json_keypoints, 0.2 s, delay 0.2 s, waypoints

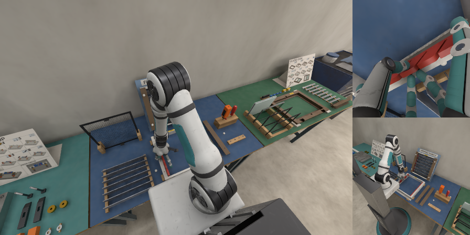R 404 97 63, 1 8 -100, 1 100 8, 20, tips 0 -18 146, 100 -33 138, 11 14 146, -10 14 147, -104 -34 137. Base. Camera 13 157 922, 59 -26 -76, -40 -92 0
{"arm": {"points": [402.8, 87.4, 182.2, 404.2, 77.1, 61.0, 404.5, 117.0, 64.2], "thumb": [0.0, -18.5, 146.5], "index": [100.4, -32.6, 138.4], "middle": [10.8, 14.4, 146.5], "ring": [-10.4, 14.2, 146.8], "little": [-103.7, -33.8, 137.0]}, "base": [0.0, 0.0, 0.000]}

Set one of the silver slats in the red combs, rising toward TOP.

{"arm": {"points": [391.6, 86.9, 197.2, 393.0, 76.8, 76.0, 393.3, 116.3, 79.2], "thumb": [0.0, -18.4, 146.4], "index": [107.7, -34.7, 133.2], "middle": [10.7, 14.3, 146.5], "ring": [-10.3, 13.6, 146.2], "little": [-110.4, -35.8, 131.4]}, "base": [0.2, -0.4, 0.000]}
